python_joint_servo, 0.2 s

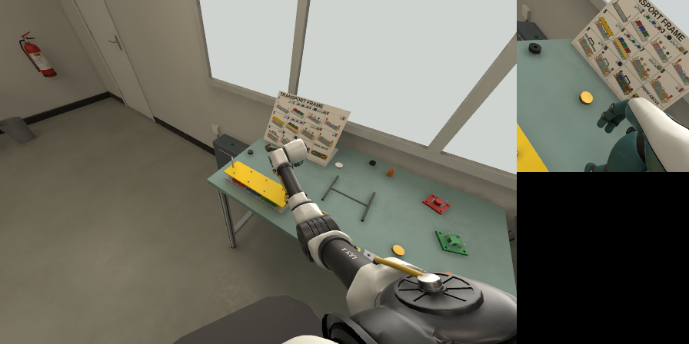R joints 35 13 61 -8 -65 36, 611 -403 929, 3 3 -100, 78 -62 0, 52, tips 15 13 124, 24 80 125, 6 80 126, -10 40 66, -21 39 60. Torso joints 453. Base. Head -22 45. Camera 69 -35 1558, 65 -26 -71, -37 -93 0
arm.servo_j([0.612, 0.229, 1.070, -0.142, -1.127, 0.632])
arm.gripper.move(0.052)
arm.move_thumb(0.015, 0.013, 0.124)
arm.move_index(0.024, 0.080, 0.125)
arm.move_middle(0.006, 0.080, 0.126)
arm.move_ring(-0.010, 0.040, 0.066)
arm.move_little(-0.021, 0.039, 0.060)
torso.move(0.453)
base.move(0.000, 0.000, 0.000)
head.move(-0.383, 0.786)

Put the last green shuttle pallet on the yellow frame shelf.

arm.servo_j([0.496, 0.379, 1.208, 0.100, -1.117, 0.447])
arm.gripper.move(0.042)
arm.move_thumb(0.015, 0.016, 0.124)
arm.move_index(0.024, 0.076, 0.125)
arm.move_middle(0.006, 0.076, 0.125)
arm.move_ring(-0.010, 0.040, 0.065)
arm.move_little(-0.021, 0.040, 0.060)
